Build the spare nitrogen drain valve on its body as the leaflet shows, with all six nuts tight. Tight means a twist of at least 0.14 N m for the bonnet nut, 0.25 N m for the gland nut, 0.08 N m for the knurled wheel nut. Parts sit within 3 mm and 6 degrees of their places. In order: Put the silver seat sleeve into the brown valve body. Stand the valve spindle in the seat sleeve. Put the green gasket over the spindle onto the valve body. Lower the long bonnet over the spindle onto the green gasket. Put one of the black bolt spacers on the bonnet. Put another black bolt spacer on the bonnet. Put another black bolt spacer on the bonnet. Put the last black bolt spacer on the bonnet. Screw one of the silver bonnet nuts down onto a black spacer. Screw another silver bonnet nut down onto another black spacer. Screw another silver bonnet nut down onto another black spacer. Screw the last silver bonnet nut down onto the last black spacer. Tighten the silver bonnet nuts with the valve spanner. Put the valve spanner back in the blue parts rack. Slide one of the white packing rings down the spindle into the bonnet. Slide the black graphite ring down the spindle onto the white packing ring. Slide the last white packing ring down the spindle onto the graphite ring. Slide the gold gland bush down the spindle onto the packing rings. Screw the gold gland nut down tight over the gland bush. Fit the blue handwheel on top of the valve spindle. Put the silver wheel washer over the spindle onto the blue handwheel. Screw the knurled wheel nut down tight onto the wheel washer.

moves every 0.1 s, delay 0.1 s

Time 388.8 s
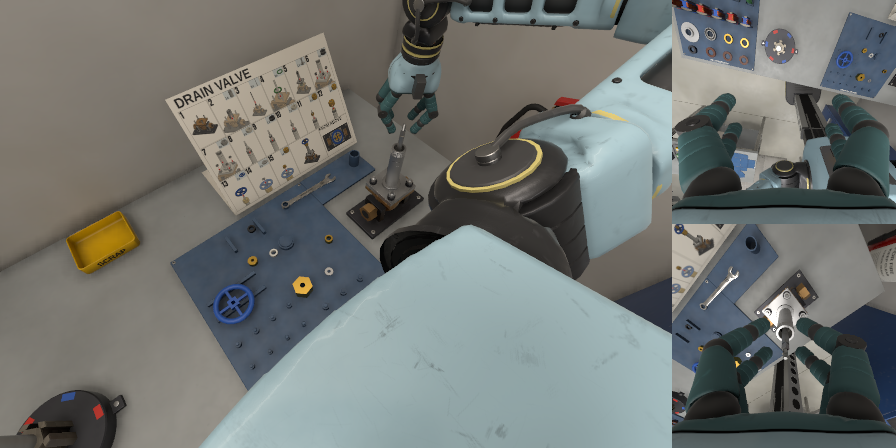C558 R533596374499600506600501500027t519478631i519521631m481522631r481478631e588527319 L397521239500600500561500579100t519558631i519442631m481442631r481558631e417498173 E448558

R489471495500501500500e499504503
R480478494500502500500
R469487491500504500500
R459497490499506500500
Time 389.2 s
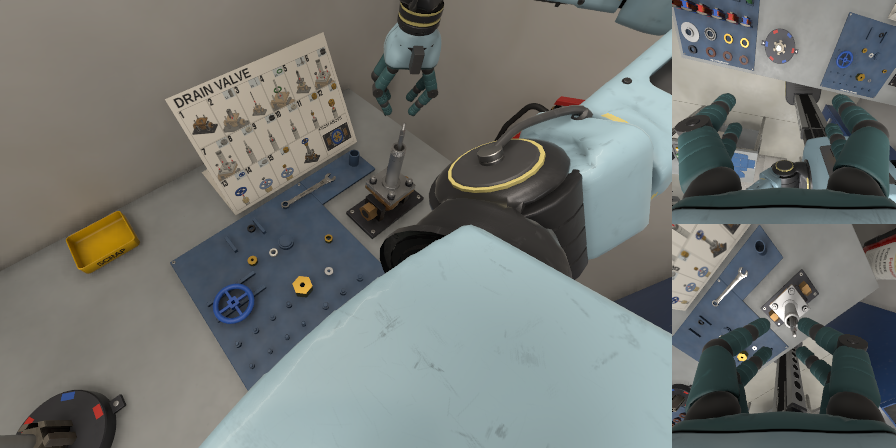C558 R527587373500600506600501498028t519478631i519522631m481522631r481478631e587529322 L397520239500600500561500579100t519558631i519442631m481442631r481558631e416498173 E448558

R450511488499510500500
R443522488500512500500
R441533487500515501500
R440540487500516501500
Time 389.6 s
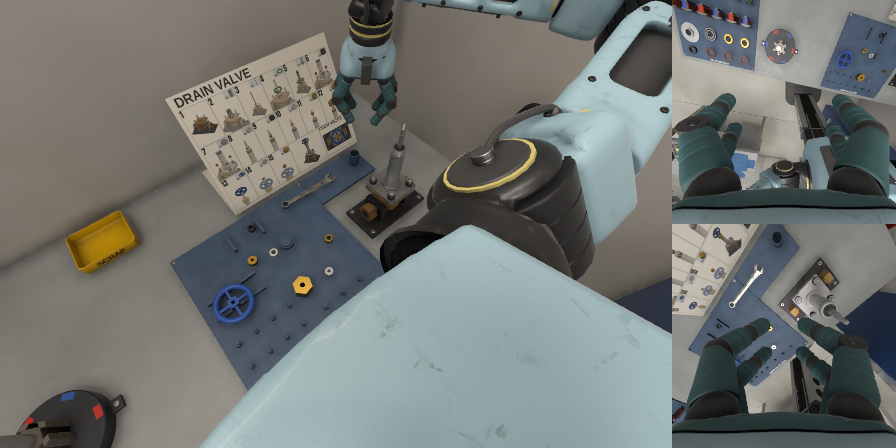C558 R508594369501600505599500484028t519478631i519522631m481522631r481478631e578538335 L397520239500600500561500579100t519558631i519442631m481442631r481558631e417498173 E448558

R442545486500518501500
R444548486501519501500
R446550486501519501500e452550519
R447551486501519500500e450547513
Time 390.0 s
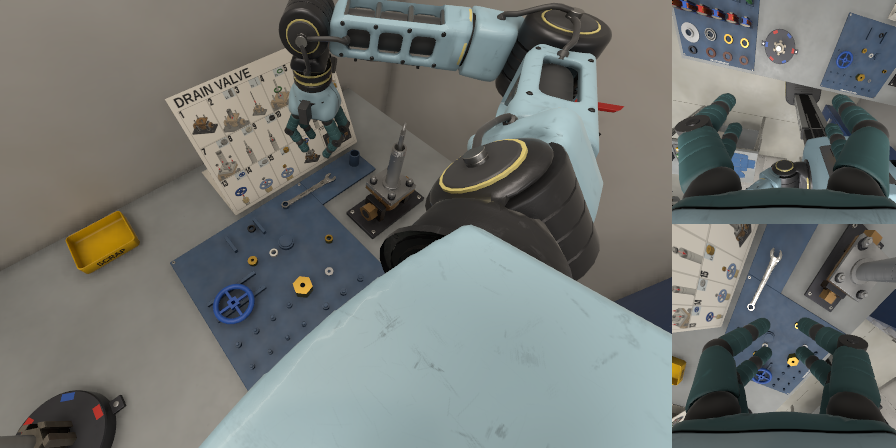C558 R488610364502600505593500462028t519478631i519522631m481522631r481478631e562557345 L397520239500600500561500579100t519558631i519442631m481442631r481558631e417498172 E448558

R448552485501518500500
R449554485501518500500
R451554486501517501500
R454553486501516501500
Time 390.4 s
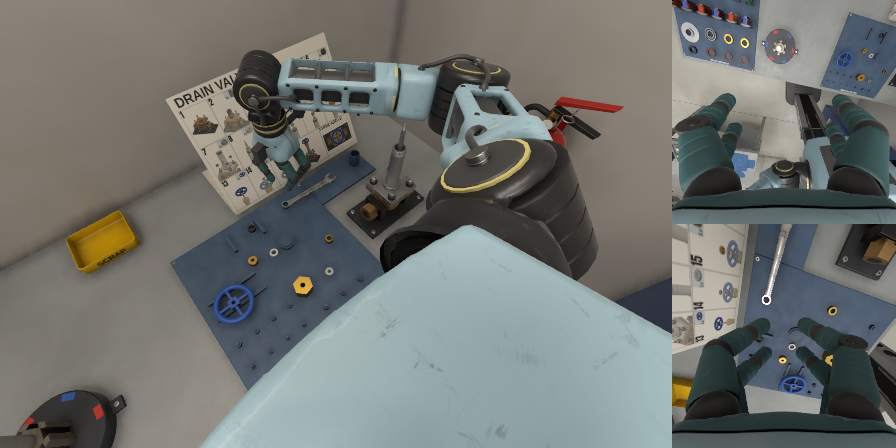C558 R469630360504600503582499442028t519478631i519522631m481522631r481478631e543572347 L397520239500600500561500579100t519558631i519442631m481442631r481558631e417498172 E448558

R460550487501513501500
R465546488501510501500
R472539491502507501500
R479533493502505501500
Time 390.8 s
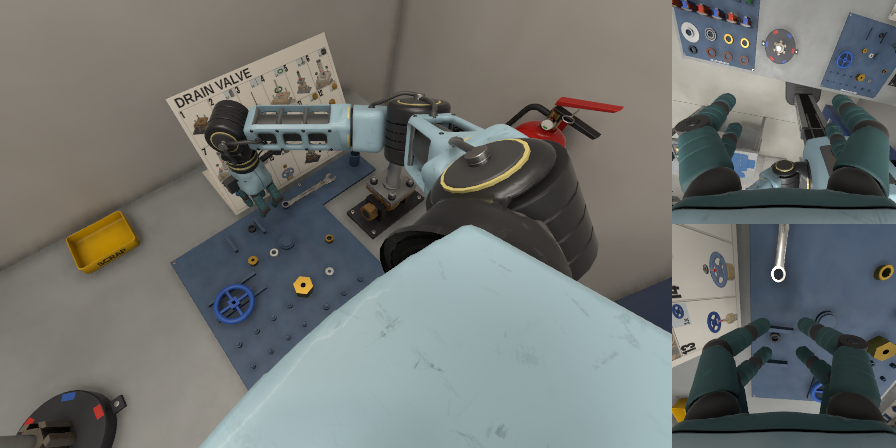C558 R456646356504600503573499431028t519478631i519522631m481522631r481478631e529582343 L397520239500600500561500579100t519558631i519442631m481442631r481558631e417498172 E448558

R487525496
R493518498501501501500
R498511499
R500506500
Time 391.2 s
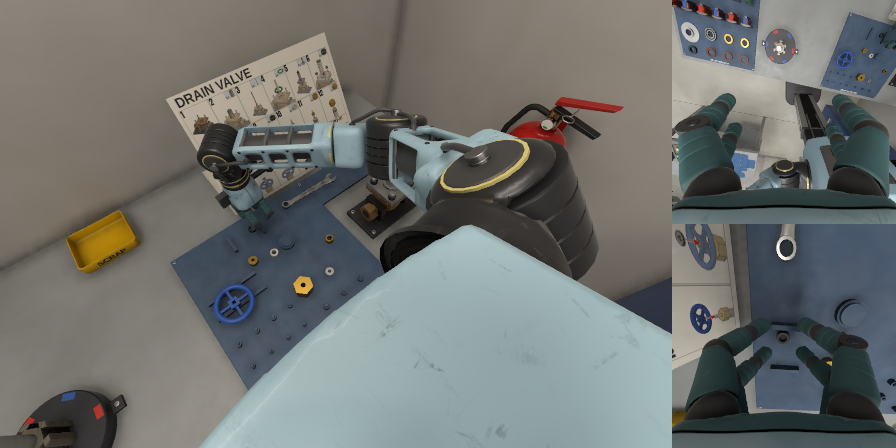C558 R452654354504600504571500430028t519478631i519522631m481522631r481478631e524585340 L397520239500600500561500579100t519558631i519442631m481442631r481558631e417498172 E448558

hold
hold
R500500499
hold
hold
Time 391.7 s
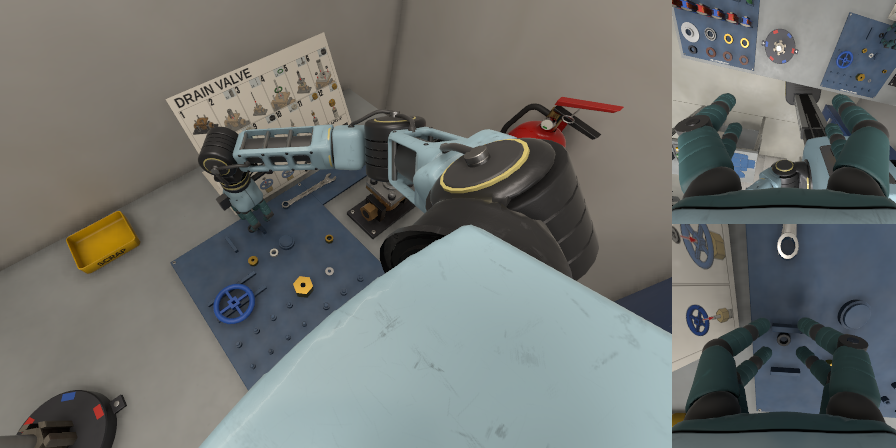C558 R452655355504600504571500430028t519478631i519522631m481522631r481478631e524585340 L397520239500600500561500579100t519558631i519442631m481442631r481558631e417498172 E448558

R501507500
R501515500
R501519500
R501516500
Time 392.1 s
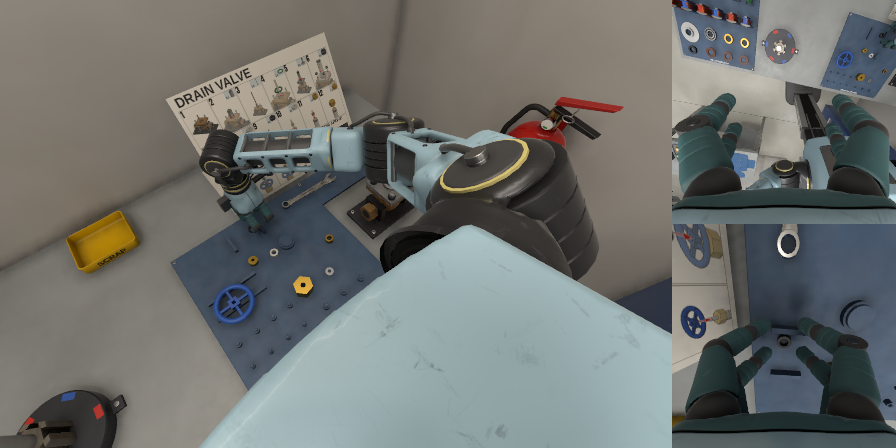C558 R452658355504600504571500430028t519478631i519522631m481522631r481478631e523586339 L397520239500600500561500579100t519558631i519442631m481442631r481558631e417498172 E448558

R501509500
hold
hold
hold
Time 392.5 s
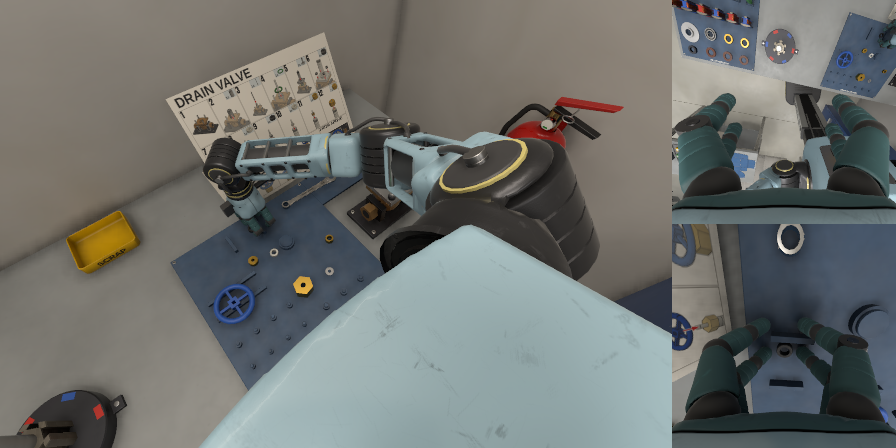C558 R452661355504600504571500430028t519478631i519522631m481522631r481478631e523587339 L397520239500600500561500579100t519558631i519442631m481442631r481558631e417498173 E448558

hold
Rt500505500i500495500m500495500r500505500
hold
Rt500505500i500495500m500495500r500505500
Rt500505500i500495500m500495500r500505500
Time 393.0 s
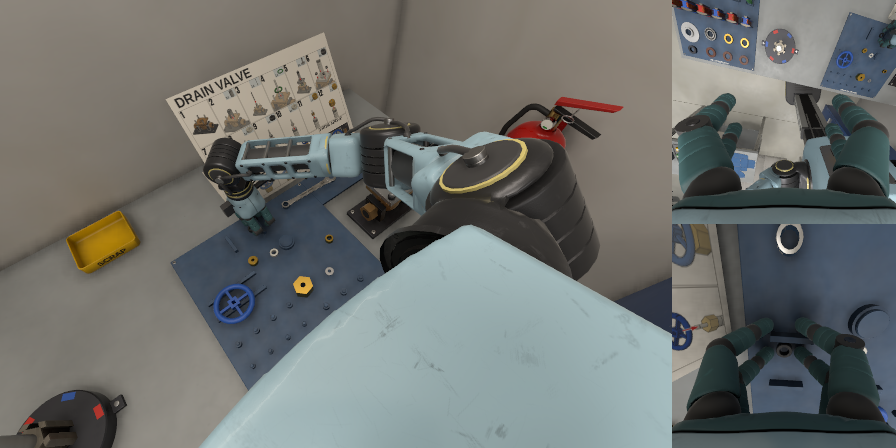C558 R452661355504600504571500430019t519483631i519518631m481518631r481482631e523587339 L397520239500600500561500579100t519558631i519442631m481442631r481558631e417498173 E448558

Rt500505500i500495500m500495500r500505500
Rt500505500i500495500m500495500r500505500
Rt500505500i500495500m500499500r500500499
Rt500505500i500495500r500500499
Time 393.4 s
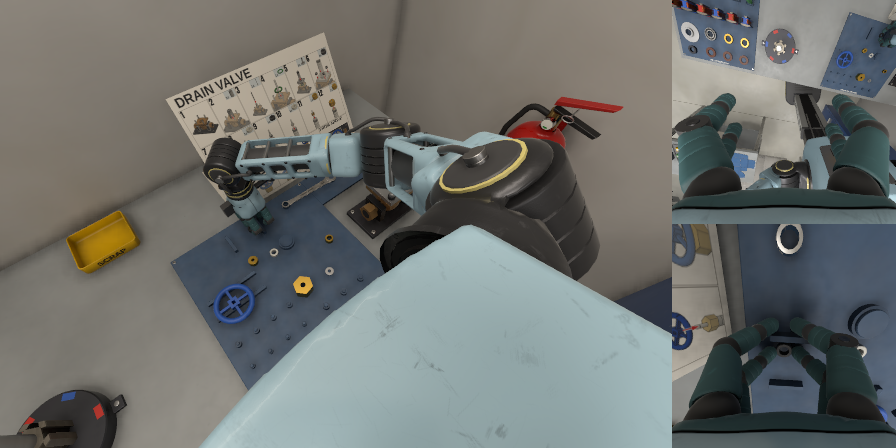C558 R452661355504600504571500430008t519489631i519513631m481516632r481484632e523587339 L397520239500600500561500579100t519558631i519442631m481442631r481558631e417498173 E448558

Rt500505500i500495500m500500499
Rt500505500i500495500
Rt500504500i500495500
Rt500501499i500497499m500496499r500504499
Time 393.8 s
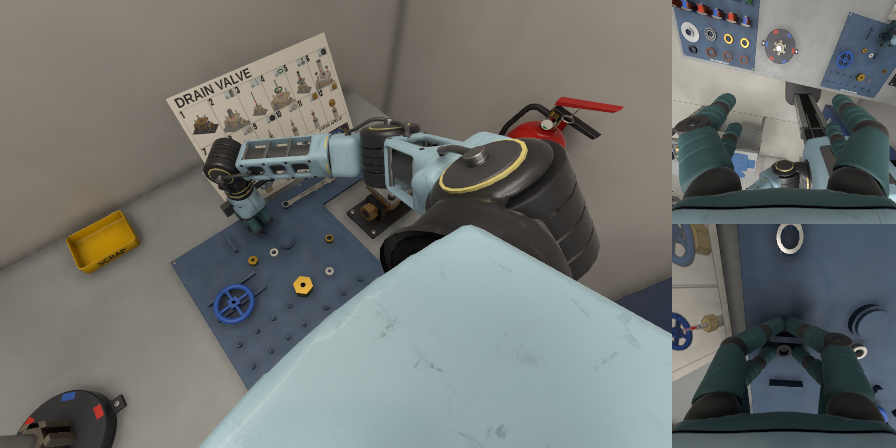C558 R452661355504600504571500430000t519494631i519508632m481517631r481483631e523587339 L397520239500600500561500579100t519558631i519442631m481442631r481558631e417498173 E448558

Rt500504497i500492496m500490497r500509497
Ri500493496m500491497r500508497
Rt500502499i500497498m500495499r500504499
Rr500504499
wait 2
R501491499
R502482499
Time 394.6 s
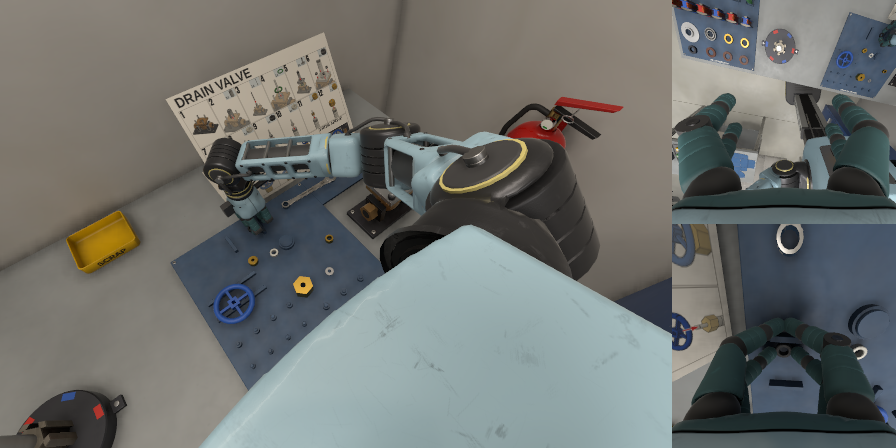C558 R452661355504600504571500430000t519494630i519507631m481516631r481484631e523587339 L397520239500600500561500579100t519558631i519442631m481442631r481558631e417498173 E448558

R506473501m500495498
R512469503
R522464504
R530460506
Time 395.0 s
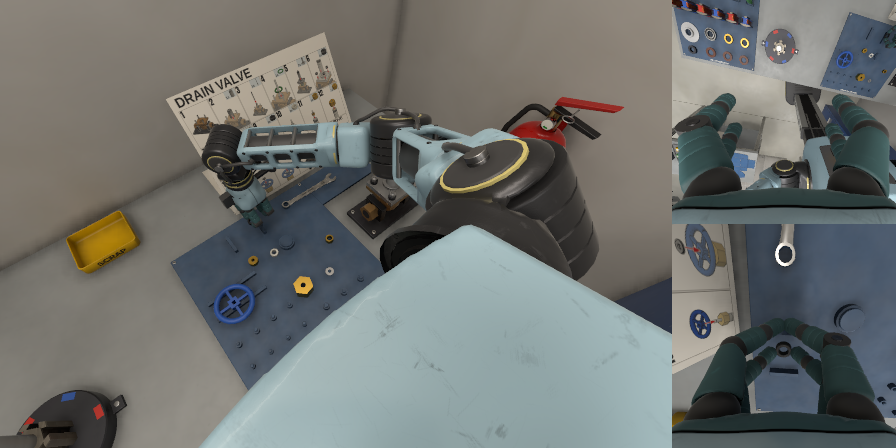C558 R455650356503600504571501430000t519494630i519507631m481515631r481483631e529583342 L397520239500600500561500579100t519558631i519442631m481442631r481558631e417498172 E448558

R535457507
R537456508
R539457508499499499500
R539457509
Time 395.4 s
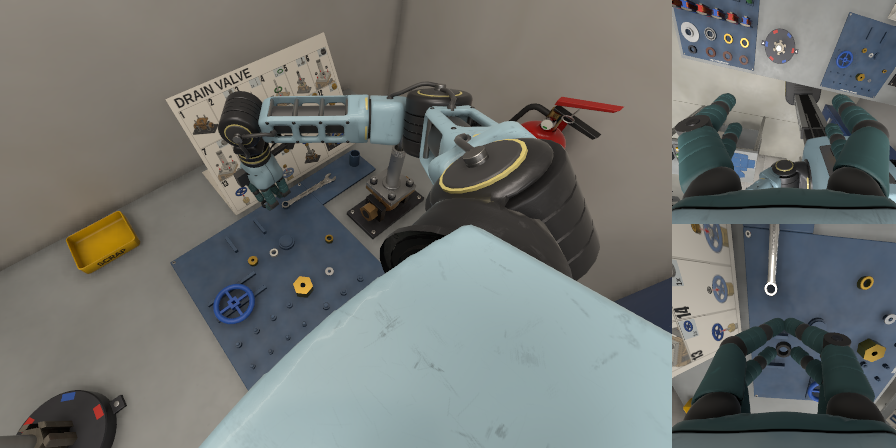C558 R468635358503600505571501430000t519494630i519507631m481515631r481483631e542575346 L397520239500600500561500579100t519558631i519442631m481442631r481558631e417498172 E448558

R539456509499498499500
R538456509
R538456509499498499500
R538456509499498499500
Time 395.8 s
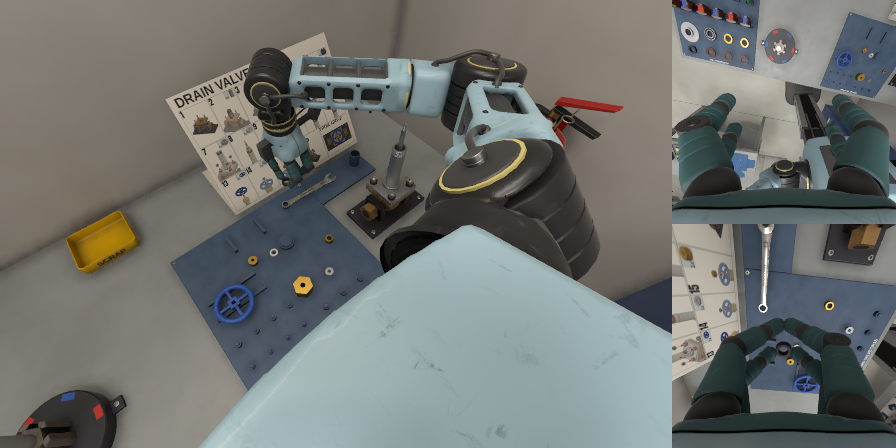C558 R481620362503600505573501431000t519494630i519507631m481515631r481483631e555564347 L397520239500600500561500579100t519558631i519442631m481442631r481558631e417498172 E448558

R537455509
R537455509500498499500
R537455509500498499500
R538455510
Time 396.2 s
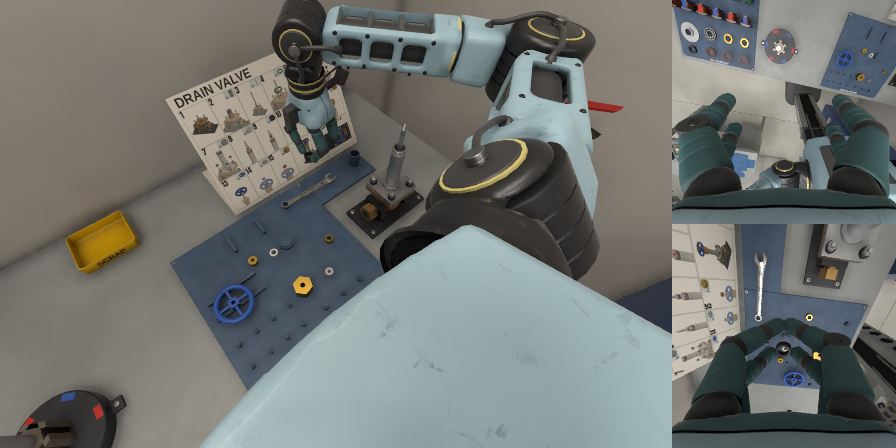C558 R494604365504600505574501433000t519494630i519507631m481515631r481483631e566552344 L397520239500600500561500579100t519558631i519442631m481442631r481558631e417498172 E448558

R538455510499498500500
R539457510499498500500
R542460510
R545464510500499499500
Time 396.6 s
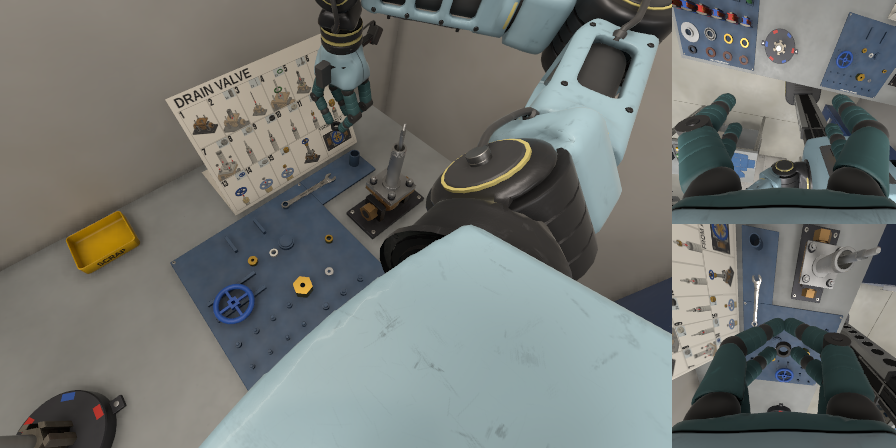C558 R508589369503600505576501435000t519494630i519507631m481515631r481483631e576539337 L397520239500600500561500579100t519558631i519442631m481442631r481558631e417498173 E448558

R548473508500499499500
R550483507
R550495505
R547504504
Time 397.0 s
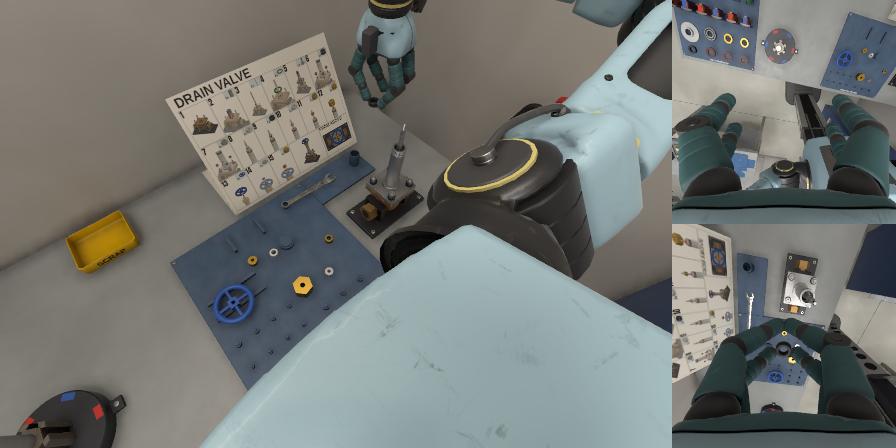C558 R525582373503600505577500436000t519494630i519507631m481515631r481483631e585529325 L397520239500600500561500579100t519558631i519442631m481442631r481558631e417498173 E448558

R538511502
R528515501
R516516500e505499492
R507514499e503504498
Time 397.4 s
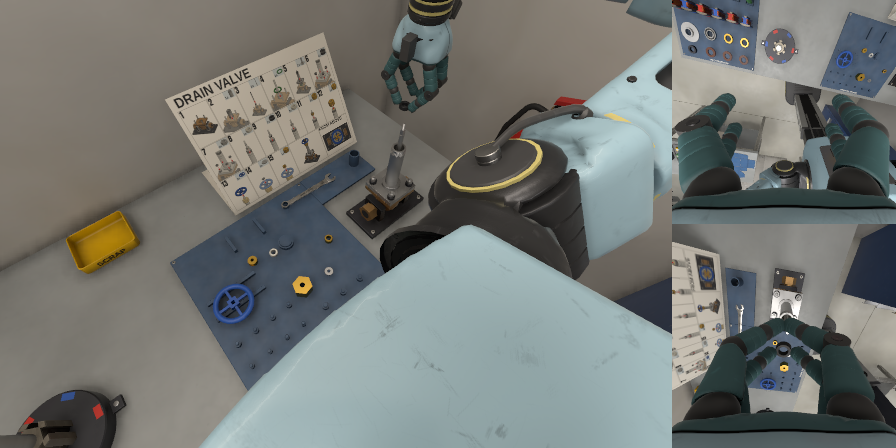C558 R536587374504600504577500436000t519494630i519507631m481515631r481483631e588526318 L397520239500600500561500579100t519558631i519442631m481442631r481558631e416498173 E448558

R502509499e501502500
R500505499e500501501
R500502498
hold
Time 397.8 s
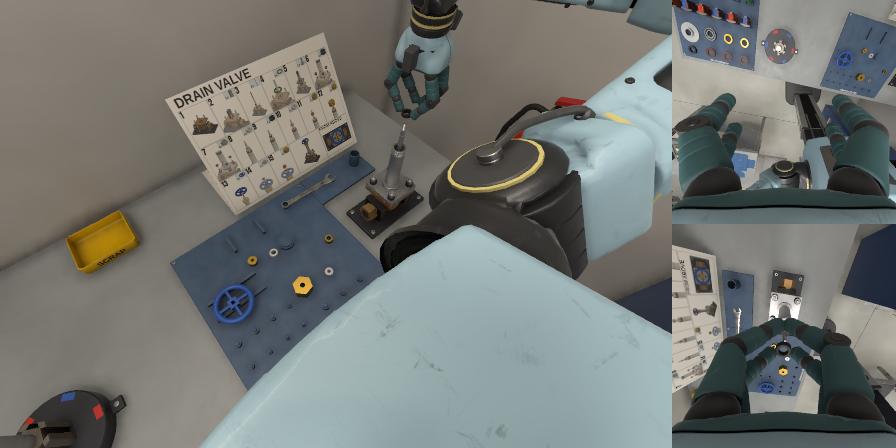C558 R536590374504600504576500436000t519494630i519507631m481515631r481483631e589527318 L397520239500600500561500579100t519558631i519442631m481442631r481558631e417498173 E448558

hold
hold
R500504498
R500509496
R500511496
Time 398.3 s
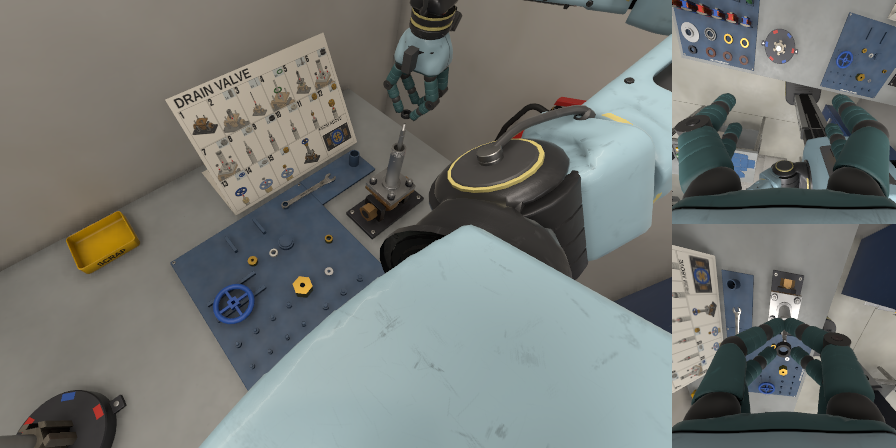C558 R536591374504600504576500436000t519494630i519507631m481515631r481483631e589527318 L397520239500600500561500579100t519558631i519442631m481442631r481558631e417498173 E448558

R501511497
R501513498
R500516499
R500519499
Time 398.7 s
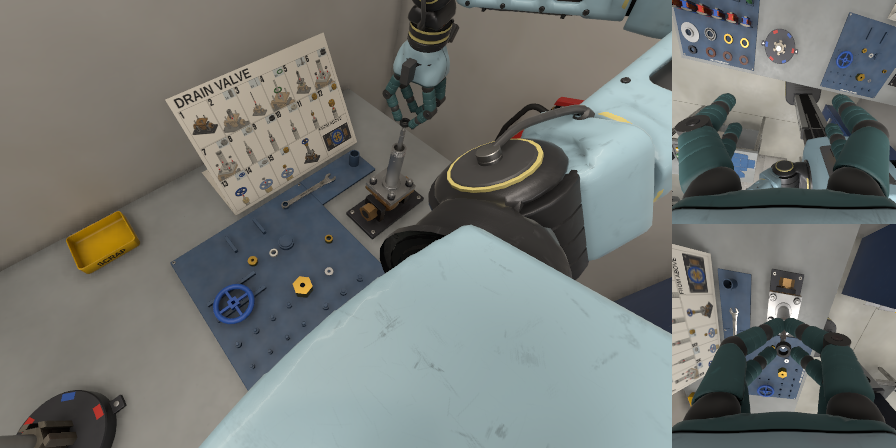C558 R536596373504600504577500436000t519494630i519507631m481515631r481483631e589527319 L397520239500600500561500579100t519558631i519442631m481442631r481558631e417498173 E448558

R500522499
R501522499
R500521499
R500517499
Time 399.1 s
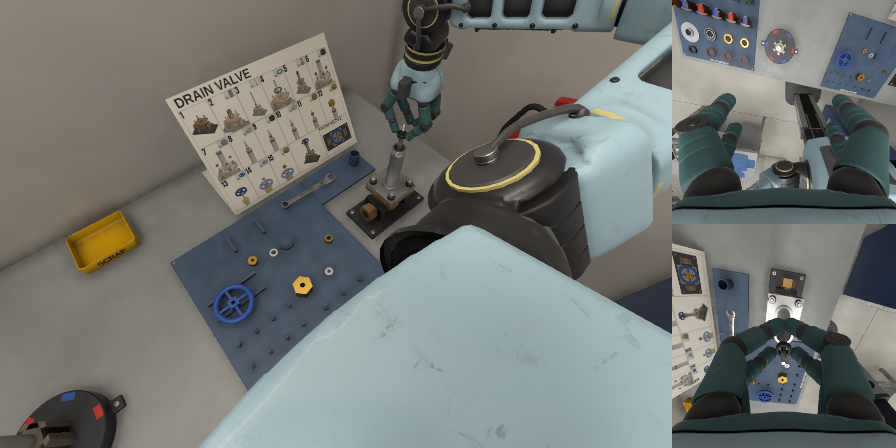C558 R536604373504600504576500436000t519494630i519507631m481515631r481483631e588528321 L397520239500600500561500579100t519558631i519442631m481442631r481558631e417498173 E448558

R500514499
R501510498
R501507498
hold
